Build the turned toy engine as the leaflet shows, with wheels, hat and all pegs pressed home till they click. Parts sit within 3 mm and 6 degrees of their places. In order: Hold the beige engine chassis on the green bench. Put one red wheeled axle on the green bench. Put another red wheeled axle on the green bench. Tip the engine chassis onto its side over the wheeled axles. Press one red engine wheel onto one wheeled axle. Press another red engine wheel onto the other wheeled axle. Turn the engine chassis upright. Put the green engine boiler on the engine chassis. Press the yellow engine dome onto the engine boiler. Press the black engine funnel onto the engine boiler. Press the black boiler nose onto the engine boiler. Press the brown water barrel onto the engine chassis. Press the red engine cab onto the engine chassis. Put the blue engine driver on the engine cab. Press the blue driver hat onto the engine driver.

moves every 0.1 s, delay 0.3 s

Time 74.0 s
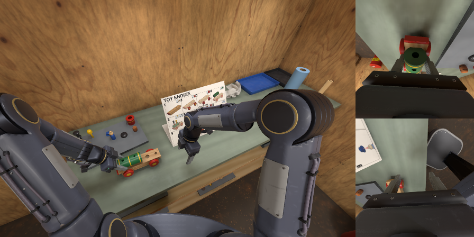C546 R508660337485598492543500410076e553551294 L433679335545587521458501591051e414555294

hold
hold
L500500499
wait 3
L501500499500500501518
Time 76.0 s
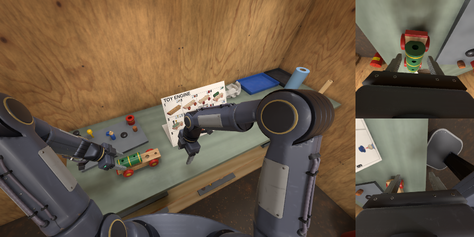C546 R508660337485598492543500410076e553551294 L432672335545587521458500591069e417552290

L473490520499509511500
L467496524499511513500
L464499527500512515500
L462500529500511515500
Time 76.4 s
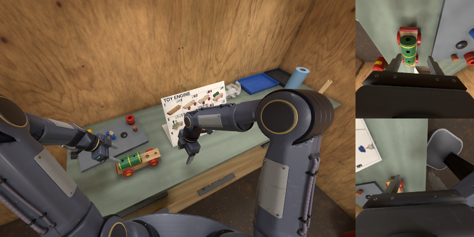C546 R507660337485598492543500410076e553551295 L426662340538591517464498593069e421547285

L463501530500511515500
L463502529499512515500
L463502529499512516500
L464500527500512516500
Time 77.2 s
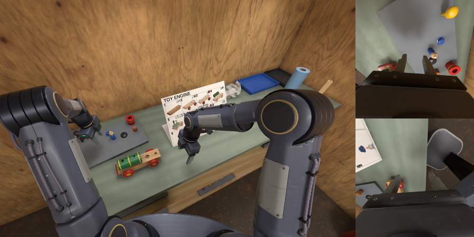C546 R507660336485599492543500410076e553550294 L393663365500600507503493600042e425558305

L463498528500511515500
L466499526500510514500
L471503522500509512500
L480509516500507509500
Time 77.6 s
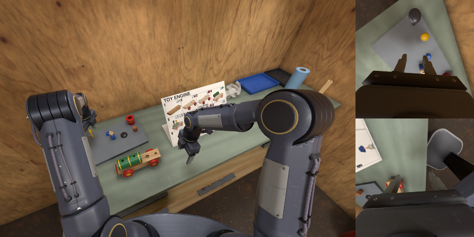C546 R508660336485599492543500410076e553550294 L377663377480598508521496598042e426568314

L489512509500504505500
L496511504
L500507501501501501500
hold
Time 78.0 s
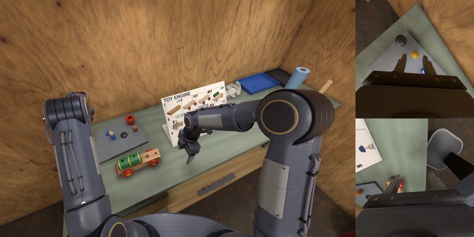C546 R508660336485599492543500410076e553550294 L368666385469594510530500595042e425574319

hold
hold
L501499499
hold
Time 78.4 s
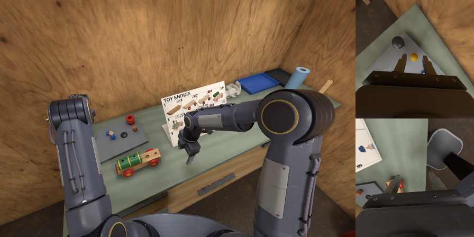C546 R508660336485598492543500410076e553550294 L368669385468594511531500595042e425577320

hold
L499503499
L498509498
L498516499
L500519499
L500517499
L500510499
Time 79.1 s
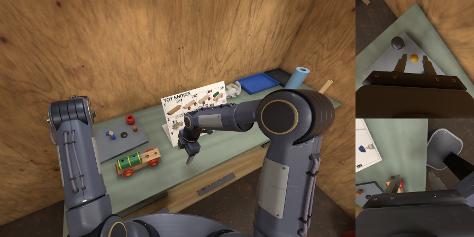C546 R508660336485598492543500410076e553550294 L367672385468594511531500595042e424579321

L500504499
hold
L501499499
L501499499500500500460
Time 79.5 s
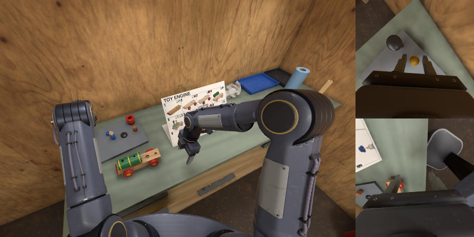C546 R508660336485598492543500410076e553550294 L367678385468594511531500595042e423583323

L501499499500500500460
L501498499500500500460
hold
L501498499500500500473
hold
L500498499
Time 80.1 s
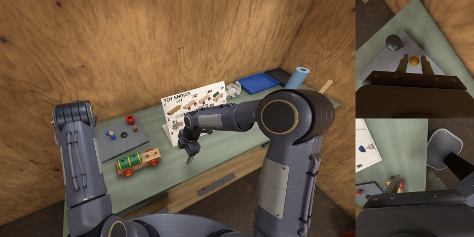C546 R508660336485598492543500410076e553550294 L367678385468594511531500595027e423583323

L501491499
L501483499
L501478499
L501480498
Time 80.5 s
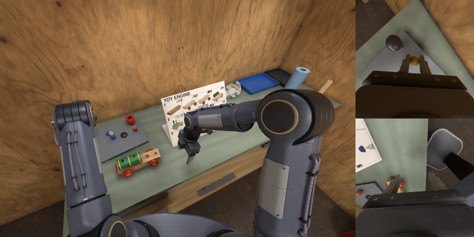C546 R508660336485598492543500410076e553550294 L366678385468594510531500595024e423583323

L501486499
hold
hold
hold
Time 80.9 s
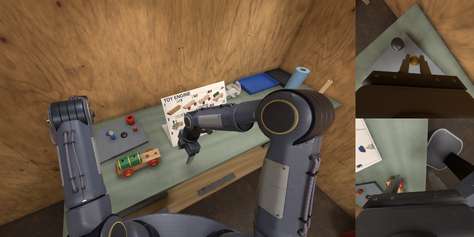C546 R508660336485598492543500410076e553550294 L367670385468594511531500595024e424579321

L506496495500498500500
L514493491500497500500
L525489486500496501500
L534487481500494501500
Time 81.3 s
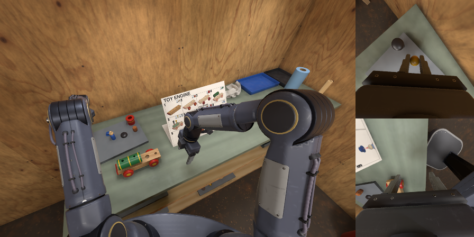C546 R508660336485598492543500410076e553550294 L367670385468594510531500595024e424578321

L543485476500493500500
L547485472500492500500
L548485470500491500500
L546485471500491500500
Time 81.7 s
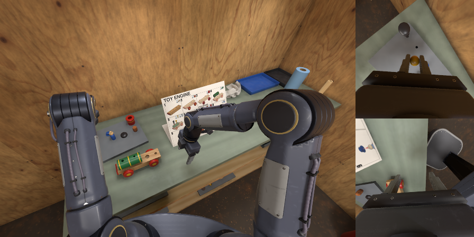C546 R508660336485598492543500410076e553550294 L378666379467594508524500597024e431570318

L547485471499491500500
L546486471499491500500
L547486471500491500500
L547485471500492500500
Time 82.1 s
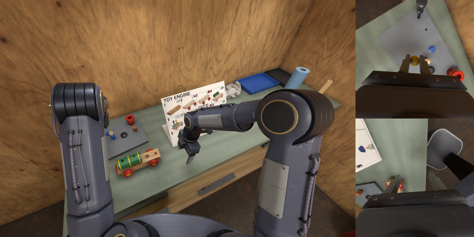C546 R507660336485598492543500410076e553550294 L399659367466594504511499599024e448556308

L546485471499492500500
L546485471499491500500
L546485472500491500500
L545485473500492500500
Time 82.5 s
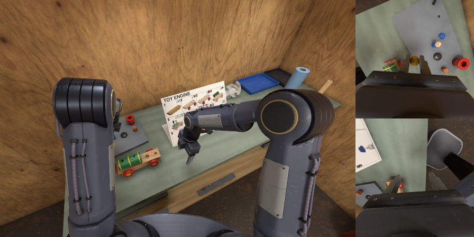C546 R507660336485598492543500410076e553550294 L416654357466594501501499600024e457549301

L542489475500492500500
L535495480499493500500
L525504487499496500500
L515510493500498500500
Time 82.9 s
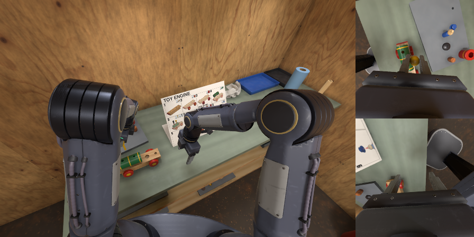C546 R507660337485598492543500410076e553551294 L435648345466594497488499599024e466543289

L506511497
L502508498
L500504498
hold
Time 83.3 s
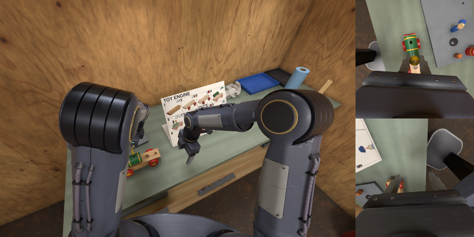C546 R507660337484598492543500410076e553551294 L444651341466594495483499598024e473544286

hold
hold
hold
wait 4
L499499499
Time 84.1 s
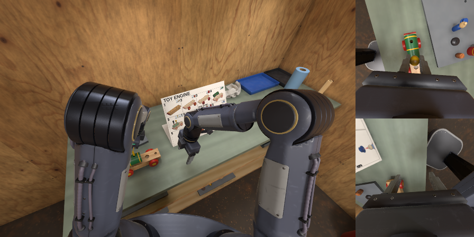C546 R507660337484598492543500410076e553550294 L444652341466594495483499599024e473544286

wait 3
L500501500
L499504500499500500500
L499507500
L500508500
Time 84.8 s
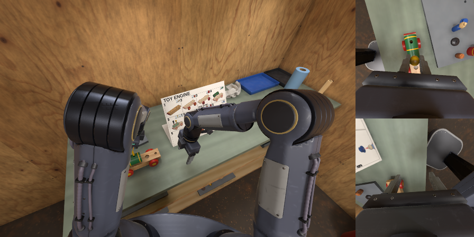C546 R507660337484598492543500410076e553550294 L444652341466594495483499598024e473544287

L501507499
L501505499
hold
L500501499
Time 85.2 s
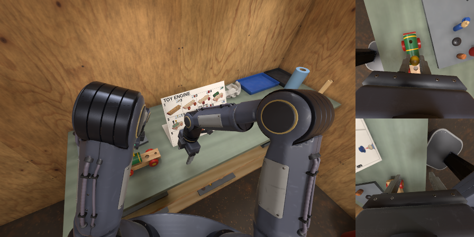C546 R507660337484598492543500410076e553550294 L444655341466594494483500599024e474545289

hold
hold
L500504499
L500510498
L500516498
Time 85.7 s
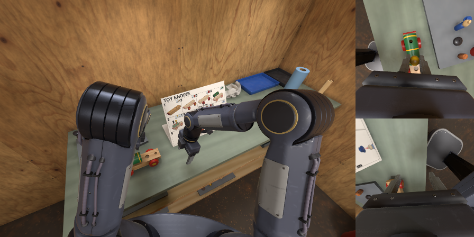C546 R507660337484598492543500410076e553550294 L444656341466594494483500599024e474546290

L500519498
L499516499
L499511498
L500505498
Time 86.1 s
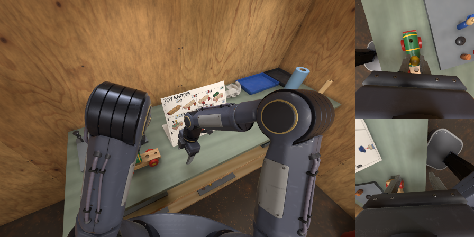C546 R507660337484598492543500410076e553550294 L444661341466594494483500598024e476548292

hold
hold
hold
hold
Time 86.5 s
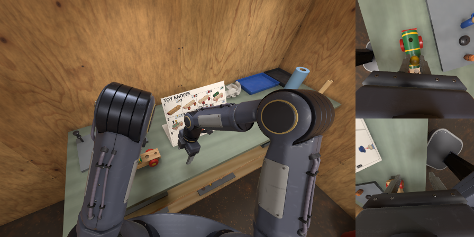C546 R507660336484598492543500410076e553550294 L443666341466594494483500598024e477550296

L500500499
L500502499
L500504499
L500504499
L501503499
L501503500
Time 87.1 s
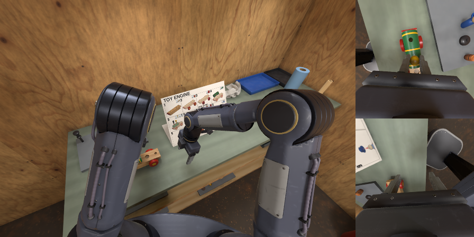C546 R507660337484598492543500410076e553550294 L443666341466594494483500599024e477550296

hold
hold
hold
L500501499
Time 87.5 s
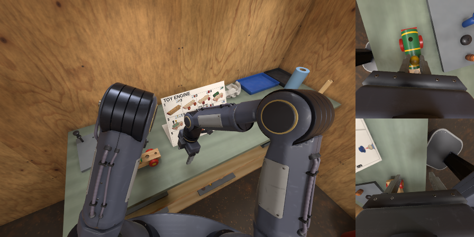C546 R507660337484598492543500410076e553550294 L444668341466594494483500599024e478551297

L500502499
L499504499
L499506498
L500506498
L500505498
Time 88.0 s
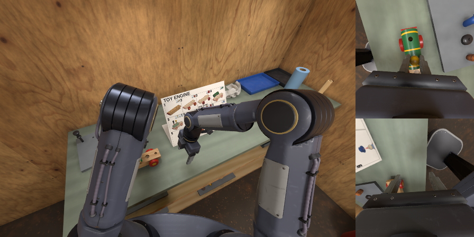C546 R507660337484598492543500410076e553550294 L444669341466594494483500599024e478552298

hold
hold
L500502499
L500498499
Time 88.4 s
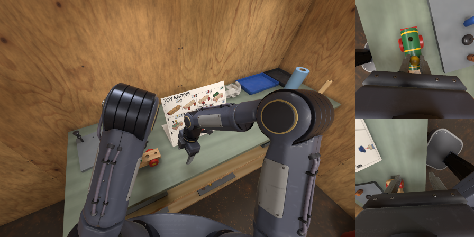C546 R507660337484598492543500410076e553551295 L443670341466594494483500598024e478553299

L500495498
L499493498
L500493498
hold
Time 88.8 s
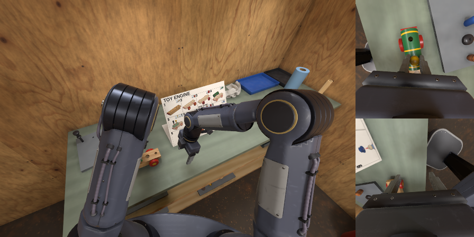C546 R507660337484598492543500410076e553551294 L444669341466594494483500598024e478552298

hold
hold
hold
hold
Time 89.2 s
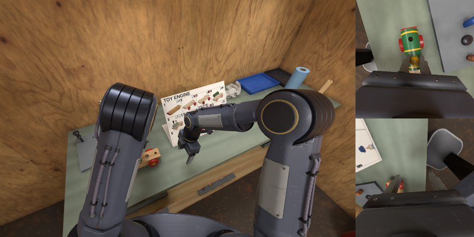C546 R507660336484598492543500410076e553550294 L443668341466594494483500598024e478551297

hold
hold
L501500500
L501501500
L500502500500500500518
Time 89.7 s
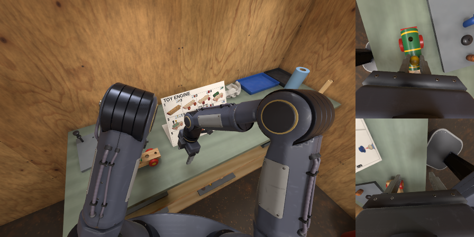C546 R507660336484598492543500410076e553550294 L443668341466594494483500599024e478551297

hold
hold
hold
hold
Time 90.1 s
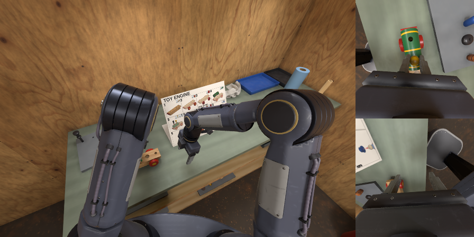C546 R507660336484598492543500410076e553550294 L443669341466594494483500599024e478552298

hold
L500499499
L501495498
L500489498
L498479498
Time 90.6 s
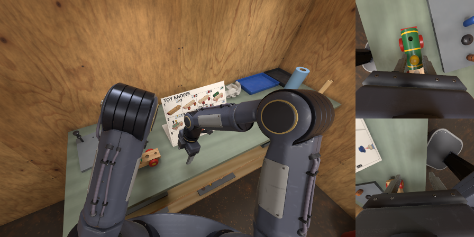C546 R507660337484598492543500410076e553550294 L443669341466594494483500599042e478552298

L495472499500501500505
L486473504500502500500
L475478510500504500500
L460487516500506500500
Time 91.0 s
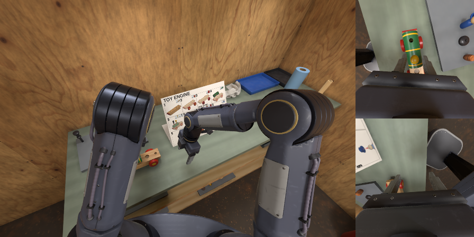C546 R507660336484598492543500410076e553550294 L443663341466594494483500599042e477550295

L451494520500507500500
L448499521500508500500
L447499522500509501500
L447500521501509501500
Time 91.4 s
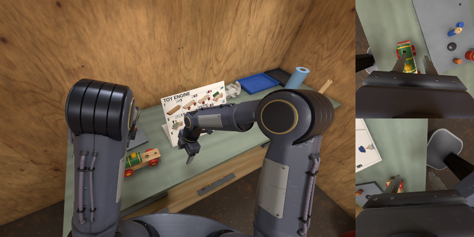C546 R507660337484598492543500410076e553551295 L431656346466594496490500599047e469546293

L447500522501509500500
L446500522501509500500
L446501522500508500500
L446501523500508500500
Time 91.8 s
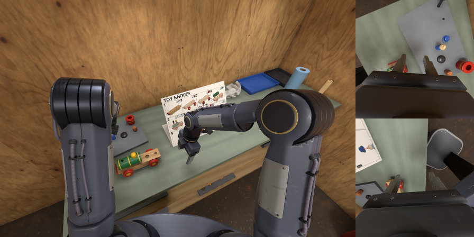C546 R507660336484598492543500410076e553550294 L409656355465594500502500600047e456549300

L446501524501509500500
L446500522501509500500
L447500519501509500500
L448501518501508500500
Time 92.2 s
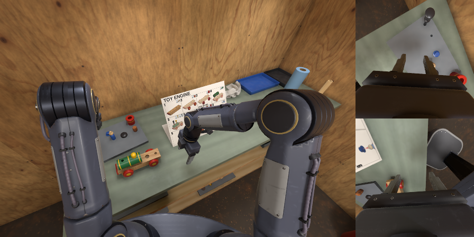C546 R507660336484598492543500410076e553550294 L386656365466594504514501599047e442555307

L453503518501508500500
L464508515500506500500
L477512510500504500500
L489513506
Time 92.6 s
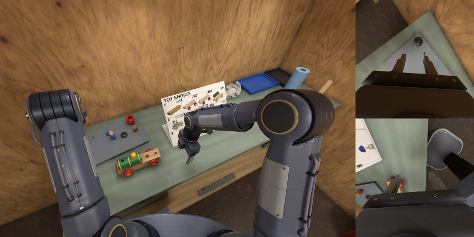C546 R508660336484598492543500410076e553550294 L364657373467594508526500597047e427564311

L497510503501501501500
L501505501
hold
hold
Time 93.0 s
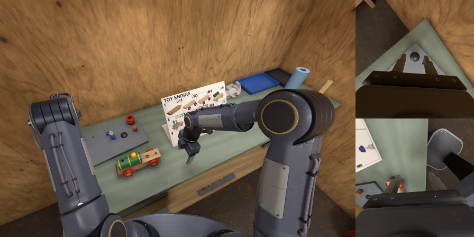C546 R508660336485598492543500410076e553550294 L355662377468594510531501595047e419574315

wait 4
L502498498
hold
hold
L501499499
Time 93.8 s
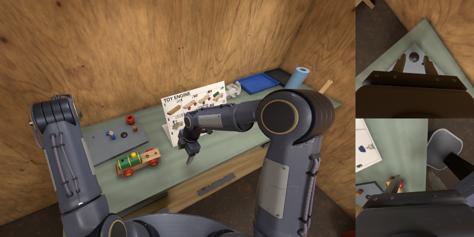C546 R508660336485598492543500410076e553550294 L355663377467594510531500595047e419574316

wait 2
L499503499
L497509499
L497517499
L498520500
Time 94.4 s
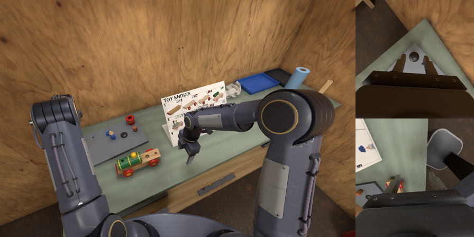C546 R508660336485598492543500410076e553550294 L355663377467594510531500595047e419574316

L500517500
L501511499
L501504499
hold
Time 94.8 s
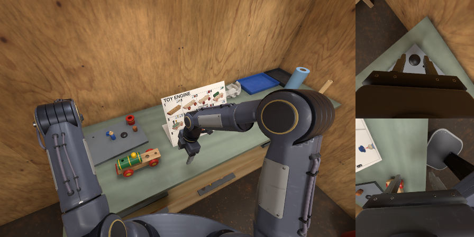C546 R508660336485598492543500410076e553550294 L354672377467594510531500595047e417579318

hold
L501499499500500500460
L501499499500500500460
L501498498500500500460
L501498498500500500460
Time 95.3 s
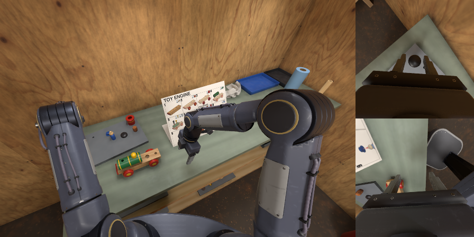C546 R508660336485598492543500410076e553550294 L354673378467594510531500595047e417580318

L501498499500500500468
hold
L501497499
L500490500
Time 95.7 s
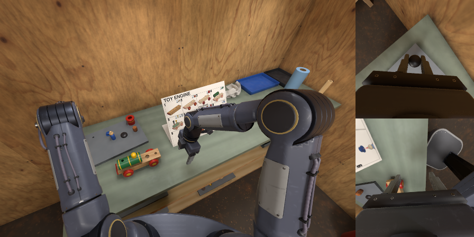C546 R508660336485598492543500410076e553550294 L354673377468594510531500595030e417580318

L500482501
L500477500
L501478499
L501486498
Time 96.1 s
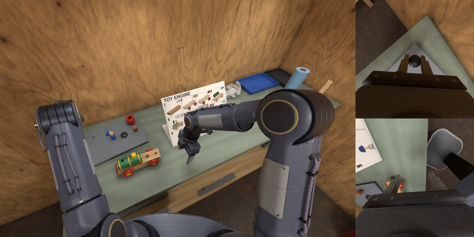C546 R508660336485598492543500410076e553550294 L354671378468594510531500595030e417579318

hold
hold
hold
L507496496
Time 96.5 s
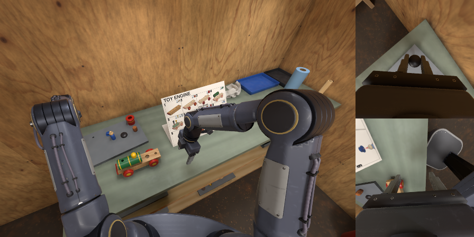C546 R508660336485598492543500410076e553550294 L354664378468594510531500595030e418576316

L514494492
L525490486
L534488480500501500500
L543485475
L546485473
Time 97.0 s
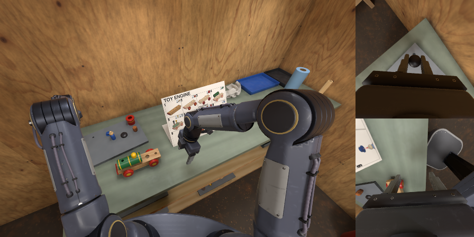C546 R508660336485598492543500410076e553550294 L357663376468594510531500595030e421571314

L548484472
L546483472
L544483472499501500500
L544484473
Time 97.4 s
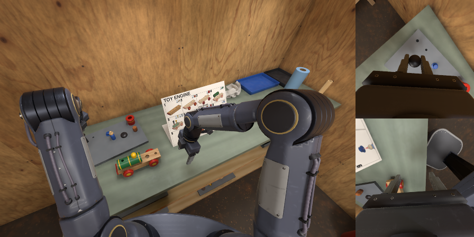C546 R508660336485598492543500410076e553550294 L372658368468594511532500595030e429559308

L547485473
L549486473500500500500
L548487473
L548486474e512485467
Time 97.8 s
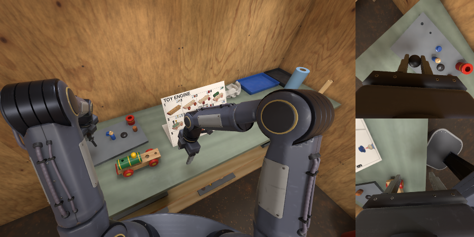C546 R507660336485598492543500410076e553550294 L391652357468594511533500594030e439547296

L545486475499500501500
L542486476
L539490478500501500500
L535494480
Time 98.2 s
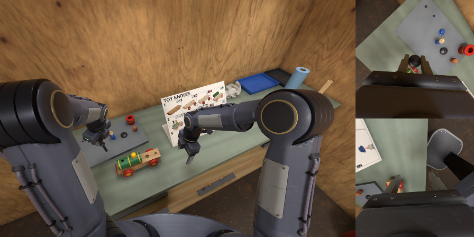C546 R507660337485598492543500410076e553551294 L411646346468594512533499594030e446540282

L524503485
L515509491
L506511497
L503509499
